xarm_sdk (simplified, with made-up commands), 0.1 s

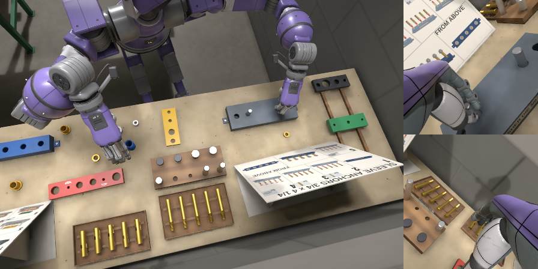R 479 -228 249, 0 0 -100, 100 0 0, 96, tips 15 -12 123, 21 106 124, 4 106 125, -13 107 122. L 520 358 56, 3 0 -100, -86 50 -2, 0, tips 13 -38 123, 24 -50 124, 9 -58 125, -10 -43 56. Base. Camera 748 -120 920, -27 16 -95, 41 91 4
right.set_servo_cartesian([479.3, -227.7, 249.0, 179.9, 0.0, 90.0])
right.set_gripper_position(850)
right.move_thumb(14.9, -11.9, 123.1)
right.move_index(21.1, 105.6, 124.2)
right.move_middle(3.9, 106.2, 125.3)
right.move_ring(-12.6, 106.7, 121.6)
left.set_servo_cartesian([520.2, 358.2, 55.8, -178.7, 0.8, -120.1])
left.set_gripper_position(4)
left.move_thumb(12.6, -38.3, 123.3)
left.move_index(23.6, -49.9, 123.5)
left.move_middle(9.5, -57.6, 125.4)
left.move_ring(-10.1, -43.1, 56.2)
base.move(0.0, 0.0, 0.0)

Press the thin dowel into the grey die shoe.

right.set_servo_cartesian([480.1, -227.3, 248.9, 179.9, 0.0, 90.0])
left.set_servo_cartesian([519.7, 358.3, 49.0, -179.2, 0.5, -120.2])
left.set_gripper_position(0)
left.move_thumb(18.0, -66.1, 110.4)
left.move_index(21.8, -44.4, 120.9)
left.move_middle(4.6, -36.6, 113.4)
left.move_ring(-10.1, -43.0, 55.2)
